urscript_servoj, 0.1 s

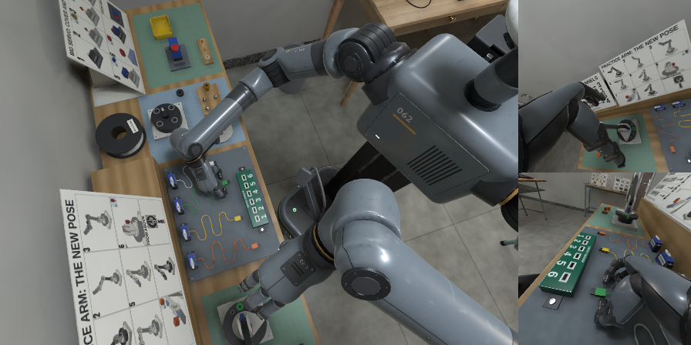R joints 4 45 -11 85 86 -79 -49, 429 -325 3, -37 18 -91, 55 84 -6, 16, tips 17 24 108, 26 68 109, 6 44 75, -13 40 67. L joints 96 48 -59 98 -108 94 -112, 523 -21 462, 0 0 -100, -100 0 0, 96, tips 17 13 122, 29 -106 123, 6 -107 125, -18 -107 121. Torso joints 755. Camera 568 -50 993, -25 -21 -94, -75 66 5
servoj([0.0777, 0.7862, -0.1965, 1.4910, 1.5053, -1.3807, -0.8472]) # right
rq_move(213) # right
set_thumb([0.017, 0.024, 0.108]) # right
set_index([0.026, 0.068, 0.109]) # right
set_middle([0.006, 0.044, 0.075]) # right
set_ring([-0.013, 0.040, 0.067]) # right
servoj([1.6809, 0.8381, -1.0321, 1.7099, -1.8914, 1.6381, -1.9560]) # left
rq_move(0) # left
set_thumb([0.017, 0.013, 0.122]) # left
set_index([0.029, -0.106, 0.123]) # left
set_middle([0.006, -0.107, 0.125]) # left
set_ring([-0.018, -0.107, 0.121]) # left
set_torso([0.755])

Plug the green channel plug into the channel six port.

servoj([0.0835, 0.7804, -0.2017, 1.4758, 1.5024, -1.3771, -0.8569]) # right
rq_move(214) # right
set_index([0.026, 0.069, 0.109]) # right
